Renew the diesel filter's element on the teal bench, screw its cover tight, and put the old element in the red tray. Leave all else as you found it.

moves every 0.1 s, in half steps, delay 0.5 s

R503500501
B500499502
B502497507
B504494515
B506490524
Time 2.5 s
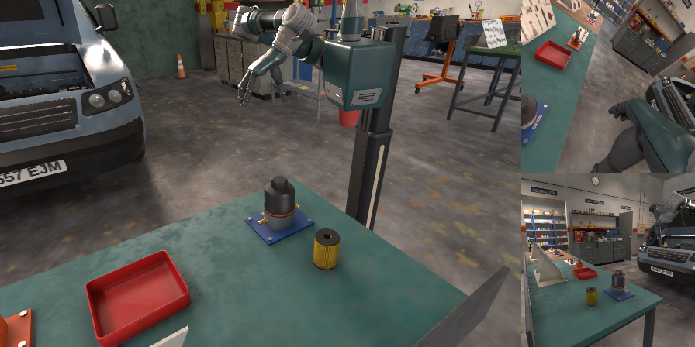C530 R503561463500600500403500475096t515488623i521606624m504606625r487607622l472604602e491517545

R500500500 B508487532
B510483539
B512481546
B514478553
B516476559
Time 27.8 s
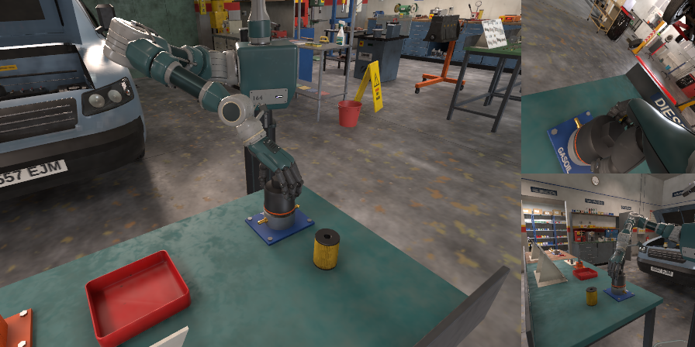C530 R511604414499600500588501452075t515503625i521593625m504593625r487585622l473587609e420521454

R502500502500590500500t501489498i500505500m500509500r500514500
R506498501498602500500i500503499r500506500l499507497
R504500501498612500500m500499500r500502500l499505497
R504500501498616500500m500499500r500502500l499504498
R501502504500618502500e604504467
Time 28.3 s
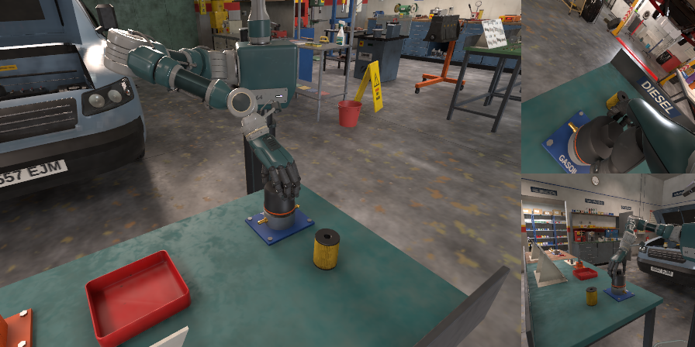C530 R510603414499600500568501426086t515498625i521599625m504598625r487591622l473591608e418527453

R501502504500618502500
R501502504500620502500e600504482
R503502504500620502500e593500489
R502500502500618502500e586502494
R503500504502618500500e572502498
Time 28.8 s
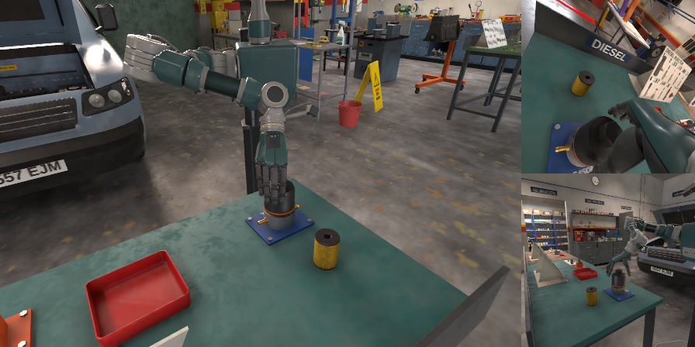C530 R511603414501600500486500401096t516487623i521604625m504606625r488606621l473602604e435528445

R503502504502618500500
R502500502500618500500t499504502i500498501m500496500r500495500l500497502e542518498
R502502502500618500500t499508502m500499500
R502498500500604500500t500505501i499500500r500497500l500498501
R502500502500564500500t500508501i500496500m500496500r500496500l500497501
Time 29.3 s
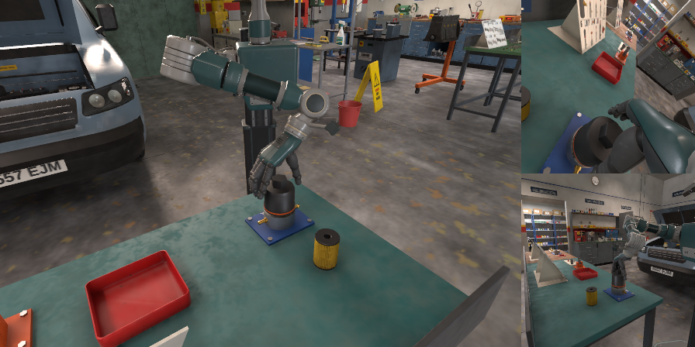C530 R510603414500600499408499461096t516487623i521604625m504606625r487607621l472604602e458530441

R500502502t500510500i500490500m500489500r500491500l500494503
R503502504t500510500i500488500m500488500r500487500l500491504
R503502504500484500500t500501500i500490500m500488500r500487500l500490503
R503500504500444500500t500494499i500499500r500495500l500496502
R503498504500404500500t500511502i500493501m500498500e505470505
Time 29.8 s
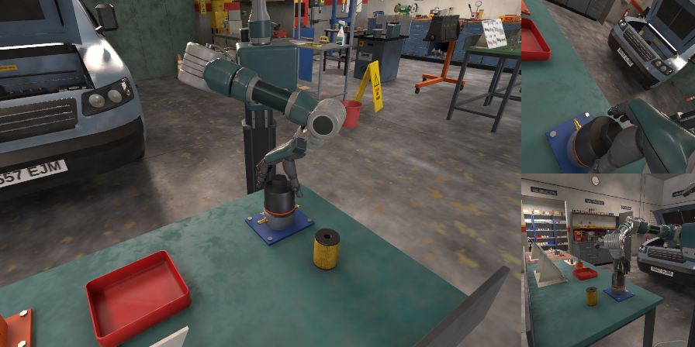C530 R511604414500600500417500556096t515493624i521602625m504605625r487603621l472601604e466534440

R504496501500382500500t501529501i500486501m500496500
R502496500500378500500t501539498i500481500m500493499
R500496500500380500500t501534497i500480499m501491499
R498496500500380500500i499478499m501489499r500499500l500499500
R498496500500380500500t503532497e435464513
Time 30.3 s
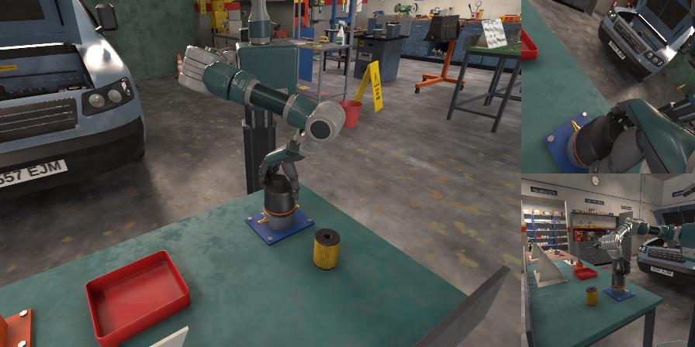C530 R511604414500600500415500553079t515498625i521592625m504591625r488588621l473589609e466535440

R500494502500380500500
R500494502500380500500m500491499
R500494500500380500500e398486524
R502494500500382498500
R502492502500382498500
